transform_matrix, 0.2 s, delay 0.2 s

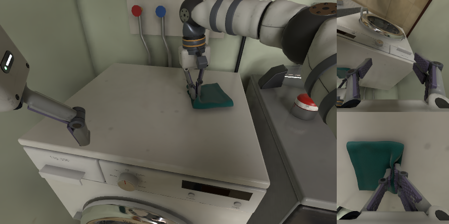R 508 -401 880, -5 -10 -99, 41 90 -12, 6. L 344 6 1010, 32 -12 -94, 34 94 0, 99. Camera 130 -48 1167, 68 -44 -59, -55 -84 0
right matrix: -0.909 0.414 -0.050 0.508 0.417 0.903 -0.105 -0.401 0.002 -0.116 -0.993 0.880; gripper: 0.006
left matrix: -0.882 0.342 0.323 0.344 0.322 0.940 -0.116 0.006 -0.343 0.001 -0.939 1.010; gripper: 0.099

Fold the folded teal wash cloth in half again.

right matrix: -0.908 0.415 -0.050 0.503 0.418 0.902 -0.105 -0.399 0.002 -0.116 -0.993 0.896; gripper: 0.005
left matrix: -0.882 0.342 0.323 0.344 0.322 0.940 -0.116 0.006 -0.343 0.002 -0.939 1.010
